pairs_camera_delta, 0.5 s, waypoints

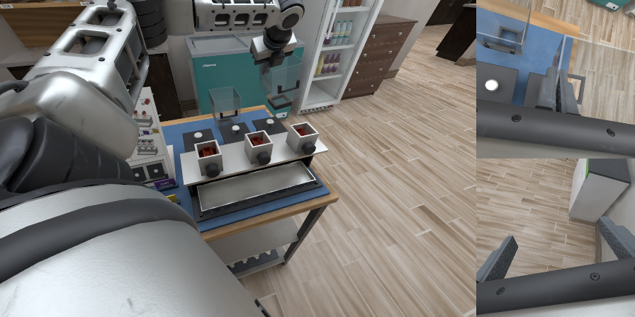R 516 83 -12, 80 16 58, 52 31 -80, 110. L 87 -287 582, -6 12 99, 95 -31 10, 3. Base. Head 45 46. Camera 511, 0 -70 -72

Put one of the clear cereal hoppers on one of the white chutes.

R: position x=+0 y=+0 z=+0 | L: position x=+47 y=+74 z=-182 rotation rx=-1.8 ry=-3.7 rz=+3.6 grip=-3 | base forward=+0 left=+0 turn_left=+0.0
